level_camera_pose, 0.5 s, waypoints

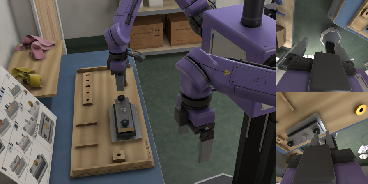R -100 710 1078, 0 100 -1, 16 1 99, 25. L 107 568 594, 0 100 0, -35 0 94, 94. Base. Camera 837, -3 57 82, 100 5 0
R475678519500600499516501599025 L527642398500600500465500594094 B500500500

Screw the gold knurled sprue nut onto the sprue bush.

R474681542500600500435500576025
